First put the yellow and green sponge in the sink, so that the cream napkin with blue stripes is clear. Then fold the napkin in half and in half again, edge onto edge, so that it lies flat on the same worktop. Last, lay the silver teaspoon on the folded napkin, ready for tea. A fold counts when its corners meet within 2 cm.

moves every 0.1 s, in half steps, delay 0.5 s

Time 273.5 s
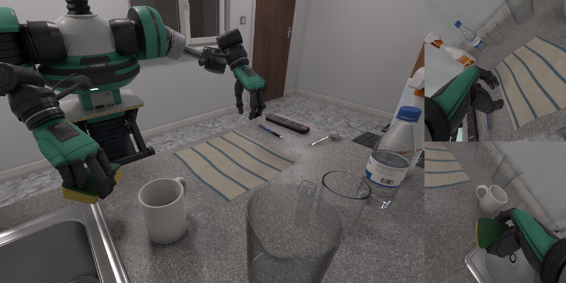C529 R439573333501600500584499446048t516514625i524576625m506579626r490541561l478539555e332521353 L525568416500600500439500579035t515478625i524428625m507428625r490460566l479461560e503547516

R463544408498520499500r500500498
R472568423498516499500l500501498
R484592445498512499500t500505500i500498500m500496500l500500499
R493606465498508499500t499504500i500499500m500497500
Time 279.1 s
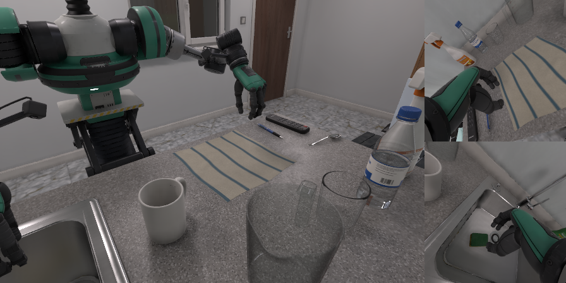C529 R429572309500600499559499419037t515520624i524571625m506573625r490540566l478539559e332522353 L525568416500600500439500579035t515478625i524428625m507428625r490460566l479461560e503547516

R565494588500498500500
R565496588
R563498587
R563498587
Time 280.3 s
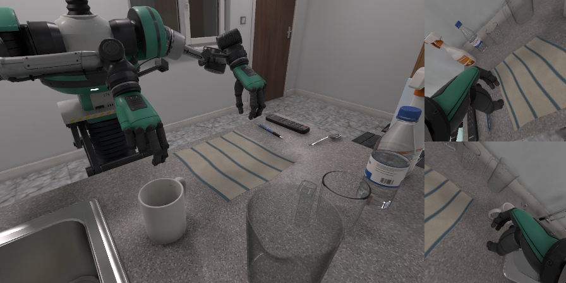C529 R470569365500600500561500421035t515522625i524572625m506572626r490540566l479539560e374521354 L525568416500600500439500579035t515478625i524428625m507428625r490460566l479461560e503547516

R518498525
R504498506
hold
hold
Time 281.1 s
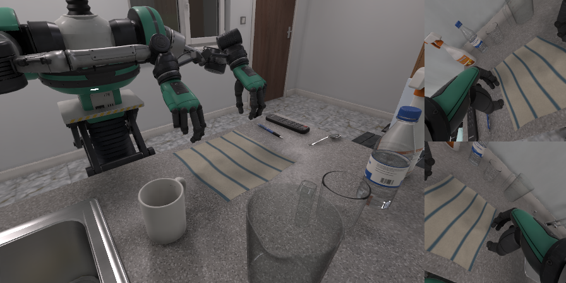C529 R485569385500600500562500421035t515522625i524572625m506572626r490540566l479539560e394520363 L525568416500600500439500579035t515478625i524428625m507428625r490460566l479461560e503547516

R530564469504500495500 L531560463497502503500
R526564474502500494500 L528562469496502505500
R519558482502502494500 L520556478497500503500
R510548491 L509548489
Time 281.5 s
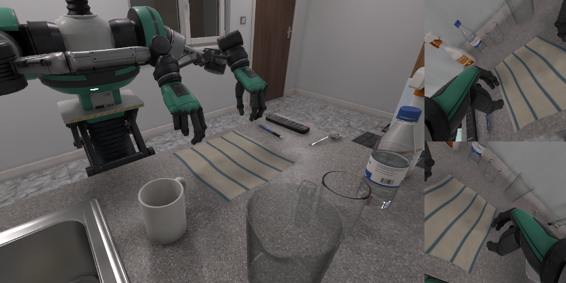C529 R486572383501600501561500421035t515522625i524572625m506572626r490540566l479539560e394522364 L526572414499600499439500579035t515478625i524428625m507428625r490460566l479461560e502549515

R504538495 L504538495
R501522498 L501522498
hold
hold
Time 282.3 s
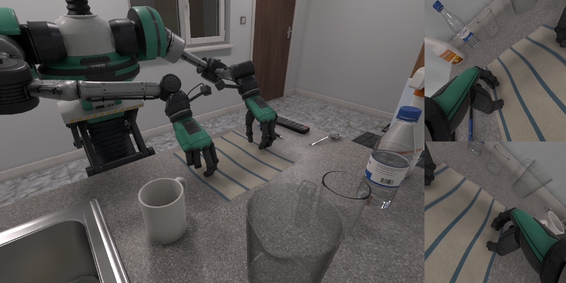C529 R493590378504600503560500420035t515521624i524572625m506571625r490540566l479539560e395530366 L532589407496600497439500580035t515478625i524428625m507428625r490460566l479461560e500556510

R498508499m500502501 L501508498
L501508498
L500510500
hold
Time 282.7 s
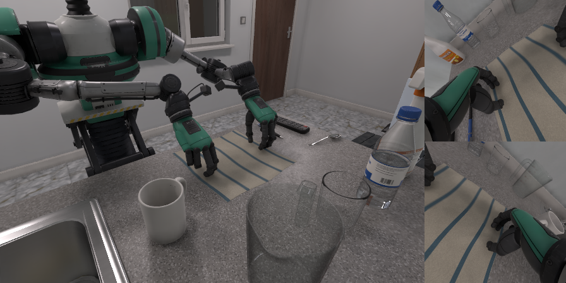C529 R493590378504600503560500420035t515521624i524572625m506571625r490540566l479539560e395530366 L532590407496600497439500580035t515478625i524428625m507428625r490460566l479461560e500557510

hold
R500506500t500505500i500495500m500496500 Lt500495500i500505500m500504500
hold
Rt500505500i500495500m500495500 L501508498i500505500m500504500
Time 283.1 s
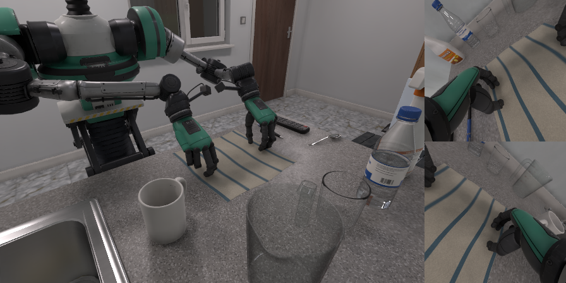C529 R492590378505600503560500420035t515522624i524572625m506572625r490540566l479539560e395530366 L532591407496600497439500580035t515478625i524428625m507428625r490460566l479461560e500557510

R501508498t500505500i500495500m500496500 Lt500495500i500505500m500504500
Ri500495500m500496500 Lt500495500i500505500m500504500
Rt500505500i500495500m500496500 Lt500495500i500505500m500504501
R499506497t500505500i500495500m500496500 Lt500494500i500506500m500504501
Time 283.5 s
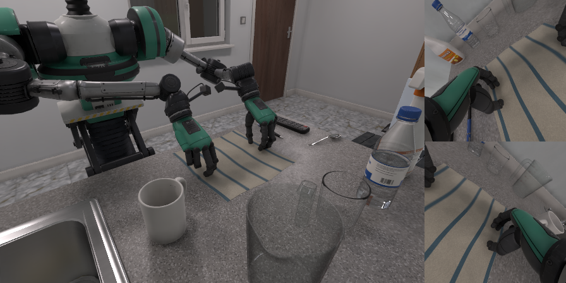C529 R492590378505600503560500420029t515525624i524568625m506569625r490540566l479539560e395530366 L532591407496600497439500580030t515476625i524432625m507431625r490460566l479461560e500557510

Rt500505500i500495500m500496501 Lt500494500i500506500m500505500
Rt500505500i500495500m500496501 L500508500t500494500i500506500m500505500
R501508498t500505500i500495500m500495500 Lt500494500i500506500m500505500
Rt500505500i500494500m500495500 Lt500493499i500506500m500505500
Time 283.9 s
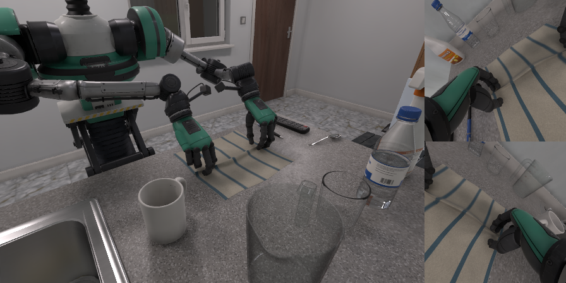C529 R492590378505600503560500420019t515529625i524562625m506564625r490540566l479539560e395530366 L532591407496600497439500580020t515472625i524438626m507436625r490460566l479461560e500557510

Rt500505500i500494500m500495500 Lt500493499i500506499m500505500
R499506497t500506499i500494499m500495500 Lt500493500i499507499m500505500
Rt500506499i500494498m500495500 Lt500495500m500505500
Rt500506500m500495500 Lt500494499m500505500
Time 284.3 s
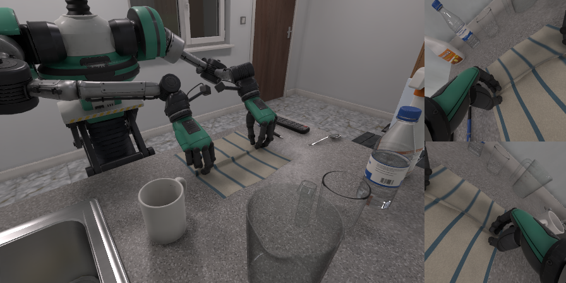C529 R492590378505600503560500420007t515534625i524556626m506558625r490540566l479539560e395530366 L532590407496600497439500580008t515467625i524445626m507442625r490460566l479461560e500557510

R501508498t500502500m500495500 Lt500492499m500506500
Rt500506498i498498499m500498499 Lt500495498i499500500m499501499
Rt501511496i498496499m500496498r500500498l500500499 Lt500490497i499503500m499503498r500500498l500500498
R498508499t501515495i497495498m499495497r500500497l500500497 Lt501485495i498505499m499506497r500500497
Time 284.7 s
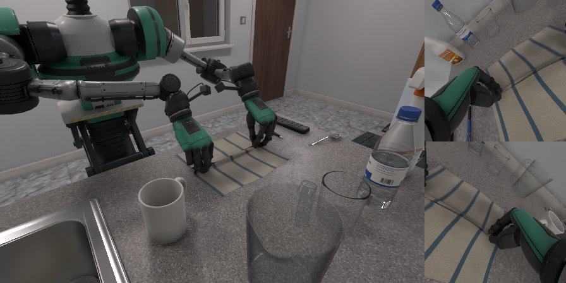C529 R492590378505600503560500420000t515538625i525550626m506552625r490540566l479539560e395530366 L532590407496600497439500580000t515461625i524451625m507448626r490460566l479461560e500557510

R499506497i498494498r500500497 Lr500500497l501500497
Rr500500497l501500497 Lr500500497
Rr500500497 Lt501490496r500500497l501499498
Rr500500497l500500498 Li499506498r500500497l501500498
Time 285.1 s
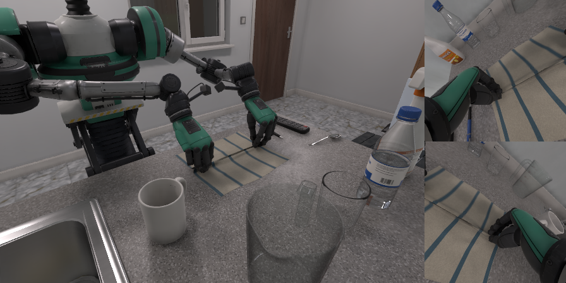C529 R493590378505600503560500420000t515537625i524549625m507550625r490540566l479539559e395530366 L532590407496600497439501580000t515459625i523451625m506450625r490460566l479461559e500557510

Rr500500497l500500498 Lr500500497l500500498
Rl500500498 Lr500500497l500500498
Rr500501497l500501498 Ll500500498
Rl500501498 Lr500499498l500499498
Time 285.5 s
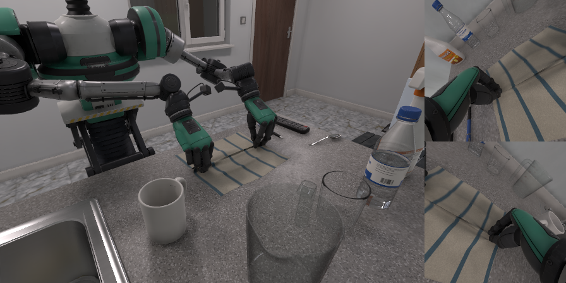C529 R493590378505600503560500420000t515538625i524548625m506550625r490540562l479539556e395530366 L532591407496600496439501580000t515456624i523451625m506451625r490460562l479460556e500557510

Lr500499498l500499498
R499504497r499501499l500501499 L500506500
R498496499l500501499 L500498500r500499499l500499499
R500486500r499501499 L500488500l500499499
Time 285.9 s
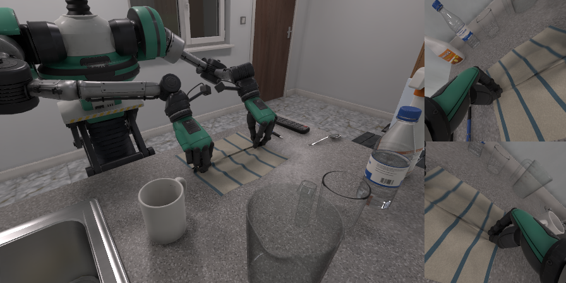C529 R493590378505600503560500420000t515538625i524548625m506550625r491540559l479540553e395530366 L532591407496600496439501580000t516456624i524451625m506452625r490460559l479460553e500557510

R500478500r500502499 L498478499r499499499
R500474500 L498474499r499499499
R500474500 L497474501r500498499
R501476503 L497478501
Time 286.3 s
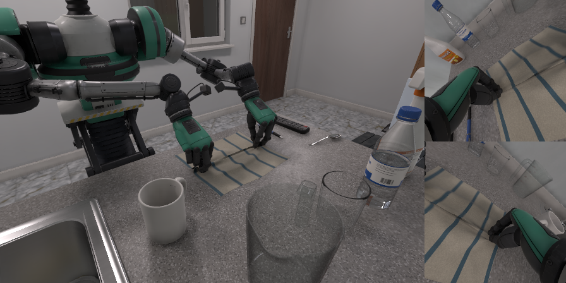C529 R492590378504600503560500420000t515538625i524548625m506550625r490541557l478541552e395530366 L532590407496600497439500580000t515456624i524451625m506452625r490459557l478459552e500557510

R501486503 L498486499r500499500
Lt499500500i499499500m500498500r500501503l501501502
Lr500502506l501502505
Lt500498500m500499500r500502506l501502506
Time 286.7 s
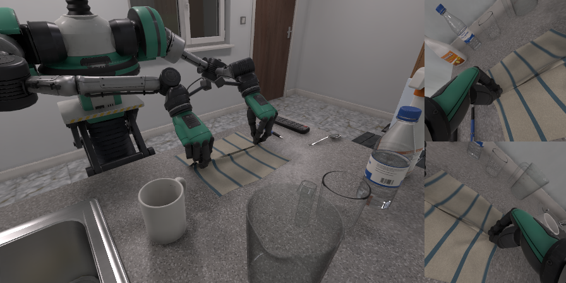C529 R493585378504600503560500420000t515538625i524547625m506550625r490543556l478541551e395528365 L532586407496600497439500579000t515456624i524451625m506452625r490458556l478458551e501556509

Lt500496499i500501500m500501500r500501504
Lt500497499i500500499m500501500r500501502
Lt500499499i500499500m500499500r500500502l500500501
Lr500500502l500500501
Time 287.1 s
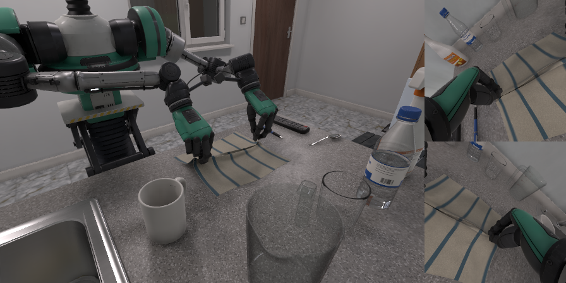C529 R493583378504600503560500420000t515538625i524547625m506550625r490543556l478541551e395527365 L532584407496600497439500580000t515457624i524451625m506450625r490458559l479459553e501555509

Lt500498499i499502499m500500499r500500501
Lt500497499m500501499r500500499l500500499
Lr500500498
R498504499 L500504500t500503500i500498501m500496501r500500499
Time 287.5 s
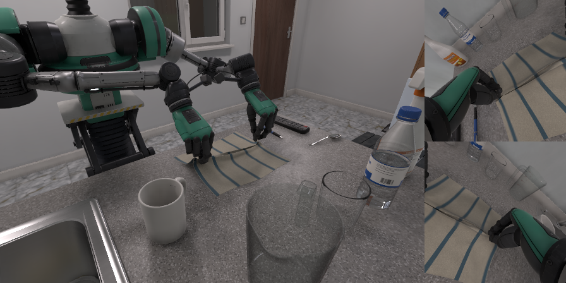C529 R493583378504600503560500420000t515538625i524547625m506550625r490543556l478541551e395527365 L531584407496600497439500580000t515456624i524449626m506450625r490459563l479460557e501555509

R498508499 L500508500t500514501i501489501m500488501r500500502l500500501
R498512499 L500512500t500517500i501482500m500484501l500500502
R500512500 L501510498t499519500i500483499m500484500
R500512500 L501510498m500489500r500500502
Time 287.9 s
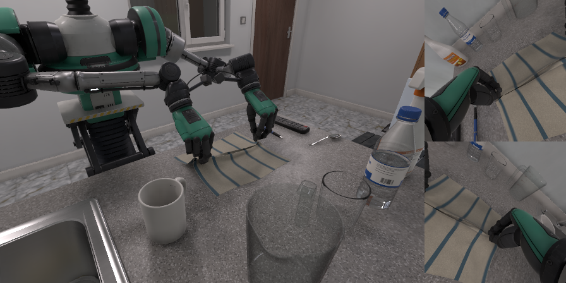C529 R493583378504600503560500420000t515538625i524547625m506550625r490543556l478541551e395527365 L531584407496600497439500580000t516456624i524448625m506450625r490459563l479460557e501555509

R498512499 L500510500l501500501
R499512497 L500512500t500502500i499499500
R499512497 L500512500
R500512500 L500512500
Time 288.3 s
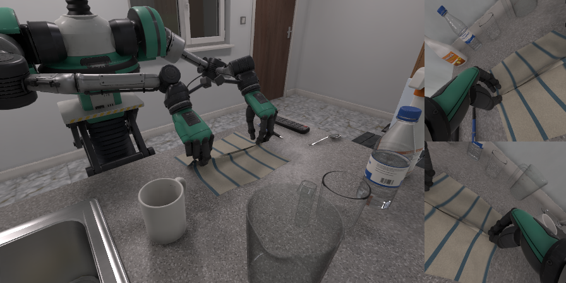C529 R493586378504600503560500420000t515538625i524547625m506550625r490543556l478541551e395528365 L532586407496600497439500580024t515472624i525432626m506434626r490459565l478460559e501556509

R498510499 L498512499498500499500
R498506499
hold
hold
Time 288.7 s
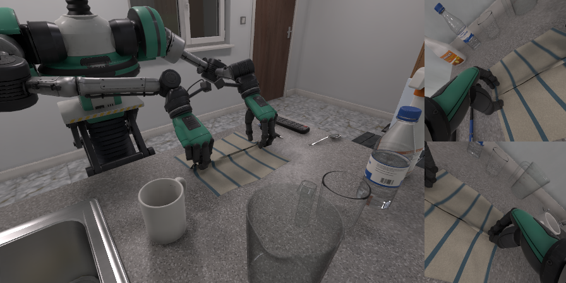C529 R493588378504600503560500420000t515538625i524547625m506550625r490543556l478541551e395529366 L532589406496600497439500580035t515479624i524428625m506428626r490459566l479461560e500557509

R500500500
L500500500
R499502502 L500502500t500502501i500498500m500498500
Rt501507497i500503500m500501499r500499502l500500501 L500504500t500507501i500492500m500492500
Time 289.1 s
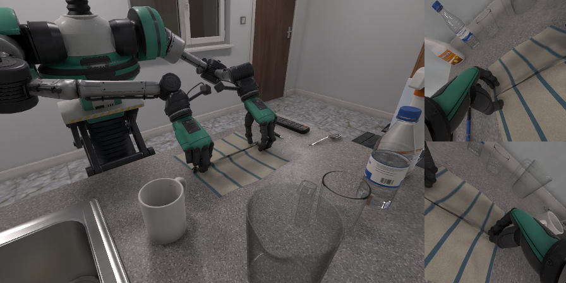C529 R492590377504600503560500420000t515538625i524547625m506550625r490543556l478541551e395530366 L531590406496600496439501580035t515479624i524428625m506428626r490459566l479460560e500557510

R500500500t500492499i502516502m501515500r500497504l501497503 L500504500t500512500i500487500m500487500
R500498500t500479500i502525502m501524501r500498508l501497506 L500506500t500517499i500486500m500482499
Rt500477500i500525499m500518500r500499505l501499506 Lt501516499m500484499
Ri499515499m500513500 L499504502t501512499m500488499
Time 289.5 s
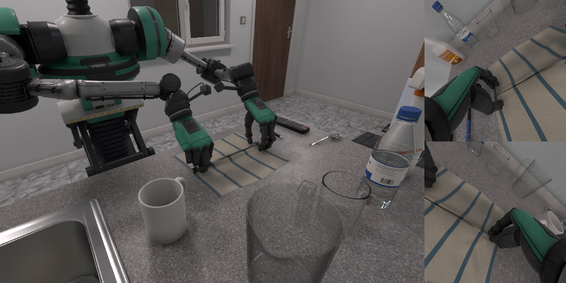C529 R492590378504600503560500420000t515538625i524547625m506550625r490543556l478541551e395530366 L531590406496600496439501580036t515479624i524428625m506428626r490459566l479460560e500557510

Ri498507499r500500502l500500503 Lm500495500
Rm500504500l500500502 Li500499500
Rr500500502 Lt500496501i500501500m500501501r500500499
L500504500t500488501i500503500m500505501r500500498l500500498
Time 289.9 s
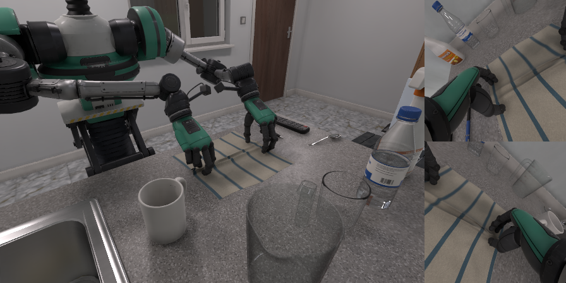C529 R492590378504600503560500420034t515522625i525570627m507571626r490540563l479539557e395530366 L532591406496600496439501580068t515494624i524412626m506410625r490459566l479460560e500557509

Rr500500501 Lt500485501i500505500m500507501r500500497
Lm500506500r500500497l500500497
R500502500 Li500503500m500504500r500500497
Li500502500m500503500r500500497l500500498
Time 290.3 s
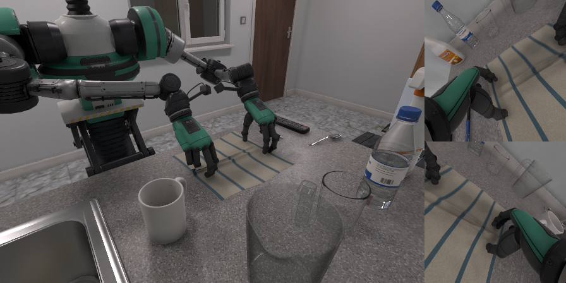C529 R492590378504600503560500420046t515516624i524577626m506577625r490540565l479539560e395530366 L531591406496600496439501580077t515501624i524411626m506406625r490459566l479460560e499557510

R503502499 Lt500497500r500500497l500500498
Li500501500r499499498l500499498
Li500501500r499499500l500499500
Lt500499500r500500501l500500501
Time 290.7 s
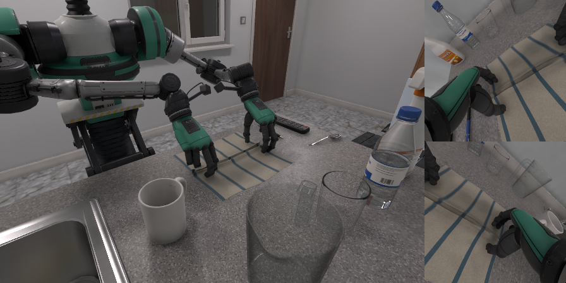C529 R492590378504600503560500420046t515516624i523577626m506577625r490540566l479539560e395530366 L531591406496600496439501580060t515490625i524416626m506413625r490460563l479460556e500557510

R500502500497498497500 L500504500496500498500r500500502l501501502
R499504502493500495500 L500504500495500496500r500500502l501501502
R500506500 L500504500495500496500t500499500r500500502
R500506500498500499500t500498501i500503500m500503500 L500504500t500503500i500496500m500499500r500500502l500500502
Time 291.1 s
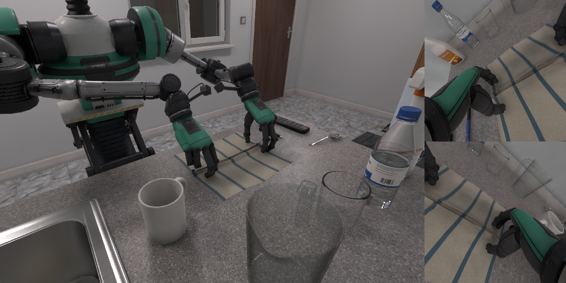C529 R492590378504600503560500420046t515516624i523577626m506577625r490540566l479539560e395530366 L531591406496600496439501580058t515489625i524418626m506414625r490459560l478460554e500557509

Rt500491501i500509500m500508500 Lt500510500i500491500m500493500r500500502
R500504500t500483500i500513500m500513500 Lt500518499i500486500m500488500r500500502l500500502
Rt500481500i500511500m500511500 Lt500520498i500488500m500489500r500500502
Rt500484499 Lt500516498
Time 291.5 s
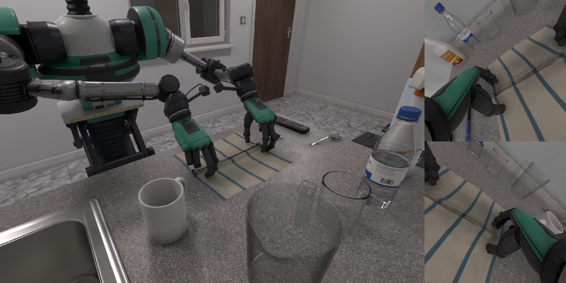C529 R492590378507600500560496420046t515516624i523577626m506577625r490540566l479539560e395530366 L531590406498600494439504579058t515489625i524418626m506415625r490459563l479461557e499557511

R499504502
R500502500
Rt500499500 Lt501499500
Rt500501500 Lt501497501
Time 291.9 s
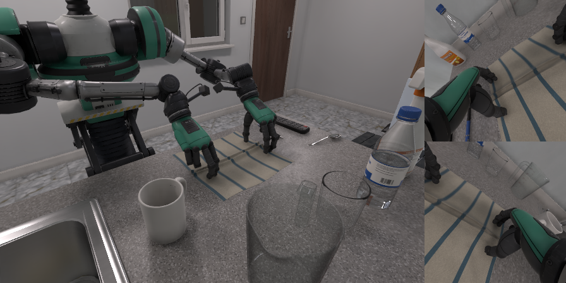C529 R492590377507600501560497420071t515503625i524590626m506589625r490540566l479539560e395530365 L532591406498600494439504579086t515505624i524404626m506404625r490459565l479461559e499557511

Rt500503500 Lt501495501
Rt500505500 Lt500494501
Rt500506500 Lt500493501
R500504500t500505501 L501504498500500500500t500494501
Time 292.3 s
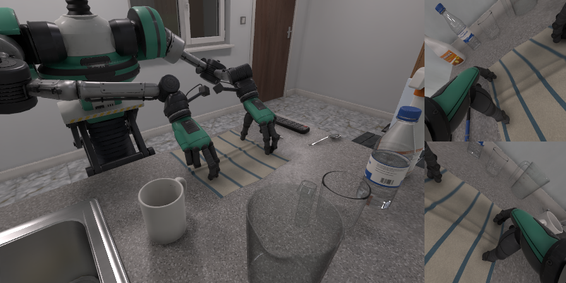C529 R492590377506600501560497420082t515495624i524591626m506591625r490540566l479539560e395530365 L532591406498600494439504579096t515513623i524402626m506402625r490459566l479461559e499557511

R500506500500500500500t500504501 L501506498t500494501
Rt500504501
R501508498t500501500i500503500m500503500 L501508498500500500500t500496502i500498500m500498500
Rt500494500i500509500m500509500 Lt500502500i500495499m500492500
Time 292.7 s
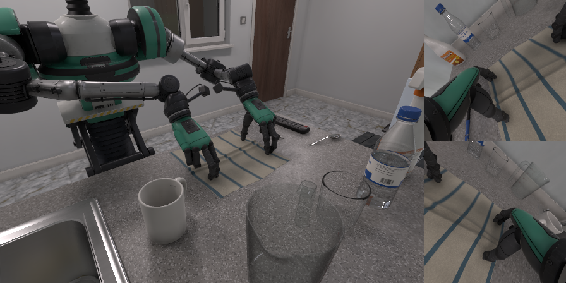C529 R492590378507600501560497420078t515499624i524591626m506591625r490540566l479539560e395530365 L531591407498600494439504579092t515509623i524402626m506402625r490459566l479461559e499557511

Rt500492500i500509500m500509500 Lt501504500i500494499
R502506501t500491500 L502508501t501505499i500495499
Rt500494499 Lt501504499
R499506502 Lt501502499
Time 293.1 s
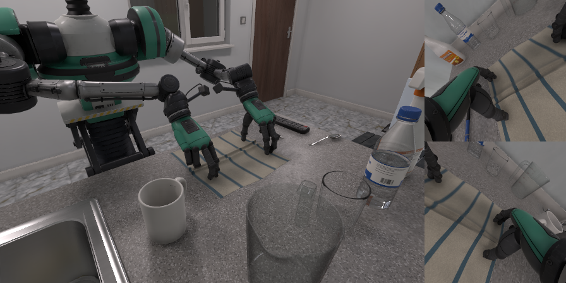C529 R492590378506600501560497420077t515500624i524592626m507592625r490540566l479539560e395530366 L531591406498600494439503580091t515507624i524401626m506401625r490459566l479461559e499557511

hold
R500506500
hold
Rt499501500 L500506500
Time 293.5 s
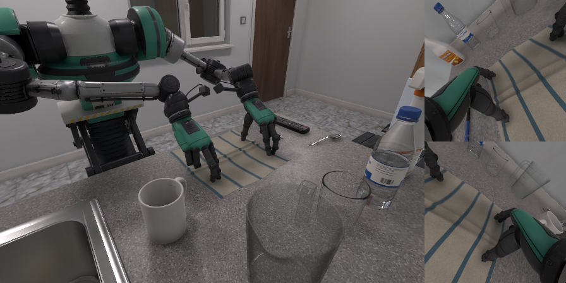C529 R492590377506600501560497420095t515491624i524601626m507601625r490540566l479539560e395530366 L531591406497600495440503580096t515512623i524394624m506394625r490459566l479461559e499557510

Lt500499500
Rt499502501 Lt500498500
R500508500t500503501 Lt501497500
Lt501496501
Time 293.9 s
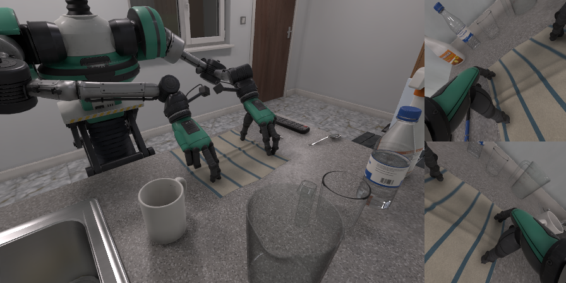C529 R492590377506600501560497420096t515489623i524601626m507601625r490540566l479539560e395530366 L531591406498600494440503580096t515513622i524394624m506394625r490459566l479461559e499557511

R500506500t500503501 L501508498t501496501
Rt500504501 Lt501495501
R500508500
Lt500496501
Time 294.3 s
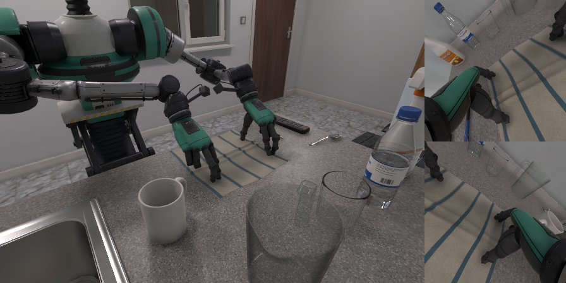C529 R492590378506600501560497420096t515490624i524601626m507601625r490540566l479539560e395530366 L531591406498600494440503580096t515512622i524394624m506393625r490459566l479461559e499557511

Rt500504501 L503506499
hold
R501506498
Rt500505501 L503508499
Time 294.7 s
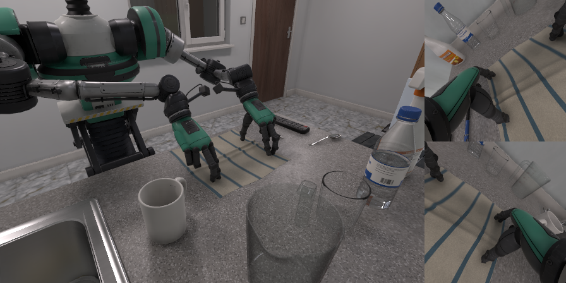C529 R492590378506600501560497420095t515491624i524601626m507601625r490540566l479539560e395530366 L531591406498600494440503580096t516510622i524394624m506393625r490459566l479461559e499557511

hold
Rt500505501
Rt500506501
hold
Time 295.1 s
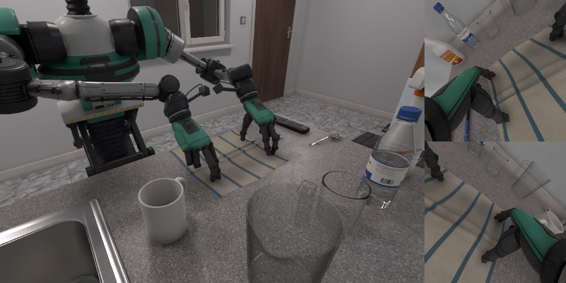C529 R492590378506600501560498420095t515491624i524601626m507601625r490540566l479539560e395530366 L531591406498600494440503580096t516511622i524394624m506394625r490459566l479461559e499557511

R503508499t500505501
hold
Rt500504501 L503506499
hold
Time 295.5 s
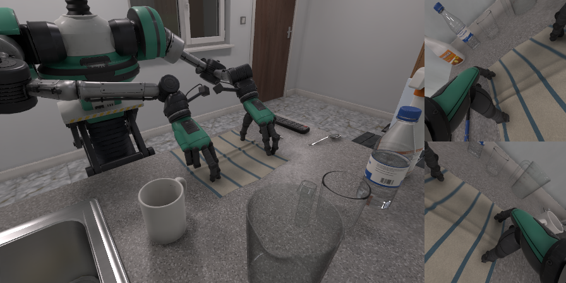C529 R492590378506600501560497420094t515492624i524601626m507601625r490540566l479539560e395530366 L531591406498600494440503580096t516511622i524394624m506394625r490459566l479461559e499558510

R502506496 L503508499
hold
Lt499496501
R501508498
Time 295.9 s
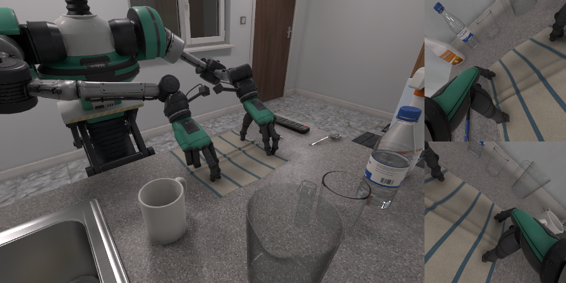C529 R492590378506600501560497420094t514492624i524601626m507601625r490540566l479539560e395530366 L531591406498600494440503580096t516510622i524394624m506394625r490459566l479461559e499558510

hold
hold
Rt501504501
R501506498
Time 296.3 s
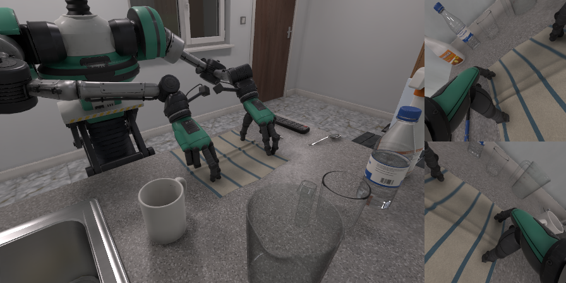C529 R492590378506600501560497420094t515492624i524601626m507601625r490540566l479539560e395530366 L531591406498600494440503580096t516511622i524394624m506394625r490459566l479461559e499558510

hold
L503506499
hold
R501508498 Lt499497501m500500501
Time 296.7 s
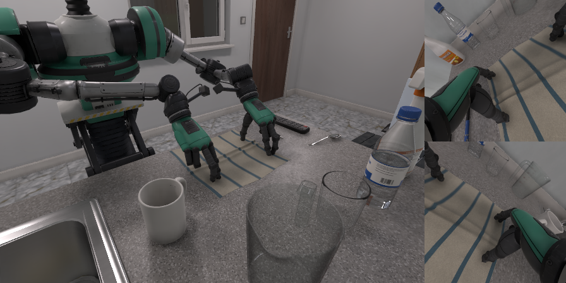C529 R492590378506600501560497420094t515492624i524601626m507601625r490540566l479539560e395530366 L531591406498600494439503580096t516510623i524394624m506394625r490459566l479461559e499558510

L502508501
hold
Lt499496501
R503506499t500504501 L503508499
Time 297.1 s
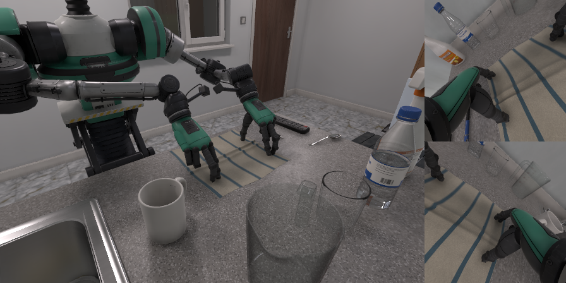C529 R492590378506600501560497420094t515492624i524601626m507601625r490540566l479539560e395530366 L531591406498600494439503580096t515510623i524394624m506394625r490459566l479461559e499558510

Lt499497500m500500499
hold
R501508498
hold
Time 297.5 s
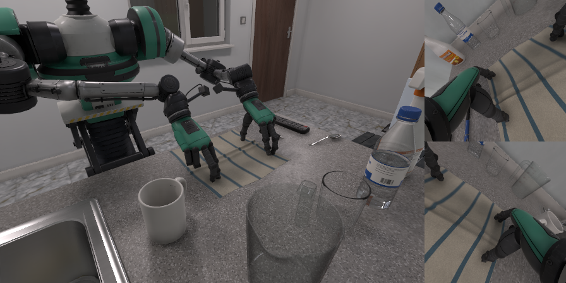C529 R492590378506600501560497420094t515492624i524601626m507601625r490540566l479539560e395530366 L531591406498600494439503579096t515510623i524394624m506393626r490459566l479461559e499557511

hold
hold
L503506499
hold
